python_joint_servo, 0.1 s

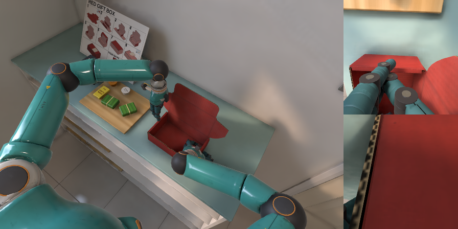R joints 109 39 -99 110 40 -78 21, 557 -38 852, 69 -4 -72, 4 100 -2, 23, tips 0 -21 129, 12 19 130, -12 19 130. L joints 102 60 -73 87 97 -87 -131, 559 192 928, 0 -5 -100, 100 0 0, 0, tips 0 -24 142, 12 -16 156, -12 -23 157. Torso joints 430. Base. Camera 158 -110 1645, 49 29 -82, 59 -80 7
right.servo_j([1.896, 0.688, -1.731, 1.922, 0.706, -1.354, 0.366])
right.gripper.move(0.023)
right.move_thumb(0.000, -0.021, 0.129)
right.move_index(0.012, 0.019, 0.130)
right.move_middle(-0.012, 0.019, 0.130)
left.servo_j([1.783, 1.055, -1.278, 1.515, 1.687, -1.521, -2.284])
left.gripper.move(0.000)
left.move_thumb(0.000, -0.024, 0.142)
left.move_index(0.012, -0.016, 0.156)
left.move_middle(-0.012, -0.023, 0.157)
torso.move(0.430)
base.move(0.000, 0.000, 0.000)

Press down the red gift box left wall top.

right.gripper.move(0.022)
right.move_thumb(0.000, -0.020, 0.130)
right.move_middle(-0.012, 0.020, 0.130)
left.servo_j([1.779, 1.053, -1.280, 1.512, 1.683, -1.518, -2.286])
left.move_thumb(0.000, -0.037, 0.133)
left.move_index(0.012, -0.008, 0.155)
left.move_middle(-0.012, -0.015, 0.157)
